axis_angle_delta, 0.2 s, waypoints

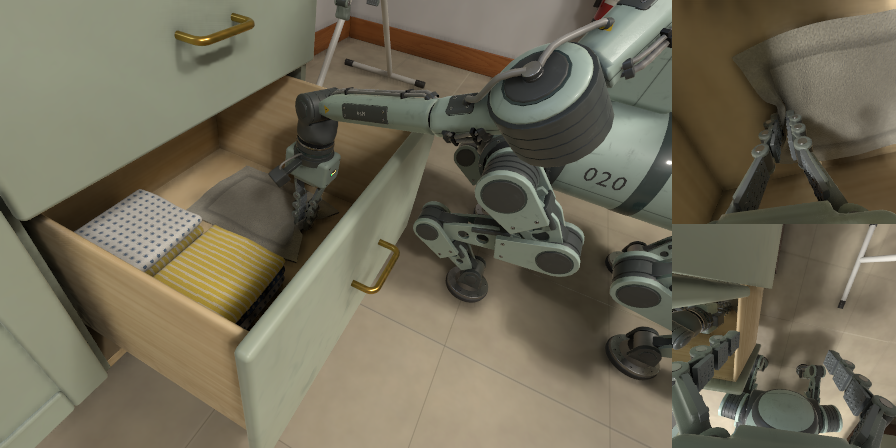R 551 73 345, 0 0 -100, 0 -100 0, 116. L 512 298 21, 7 0 -100, 100 -2 7, 8. Camera 236 795 545, 28 -67 -68, -88 -47 10

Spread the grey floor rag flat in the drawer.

right position: 0.0 0.0 0.0; rotation: -0.16 0.90 0.40 0.1
left position: -0.7 0.1 -0.5; rotation: 0.54 0.83 0.10 0.7; gripper: 0.4
